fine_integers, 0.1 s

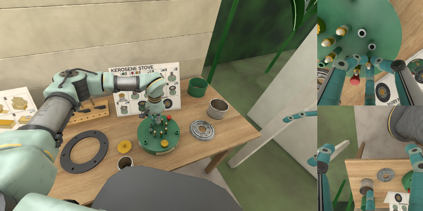R 378 -401 298, 0 0 -100, 1 100 0, 142, tips 0 -82 147, 71 41 147, -71 41 147. L 509 113 100, 0 0 -100, -5 100 0, 7, tips 0 9 146, 11 -6 146, -11 -7 146. Base. Camera 105 14 640, 68 14 -72, 20 -98 0
37817,-40123,29763,-138,-31391,26,14210,0,-8185,14667,7074,4077,14673,-7075,4074,14673,50913,11339,10049,-837,31396,22,729,0,901,14562,1126,-650,14563,-1103,-673,14584,0,0,0

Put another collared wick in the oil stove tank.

37817,-40110,29768,-138,-31391,43,14210,0,-8180,14669,7073,4070,14675,-7073,4070,14675,50905,11324,9745,-831,31395,10,0,0,75,14139,-158,-126,13866,276,-35,13783,4,-4,-4
